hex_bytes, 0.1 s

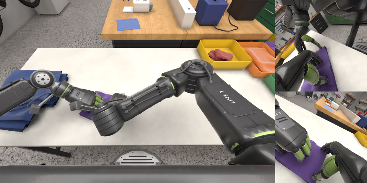R -95 466 226, -16 99 6, 23 -2 97, 85, tips 15 -3 124, 21 97 126, 4 96 125, -13 97 121, -27 96 106. L -197 486 225, 15 99 -3, -97 16 19, 48, tips 15 -15 124, 21 -78 125, 4 -79 125, -13 -79 122, -27 -81 109. Base. Head 0 55. Camera 509, 0 82 57, 100 0 0

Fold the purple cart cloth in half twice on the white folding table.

80C8018268008008001EB8008008008008008008008008008008008008008008008008008008008008007F57EF807800800800800800800800800800800800800800800800800800800
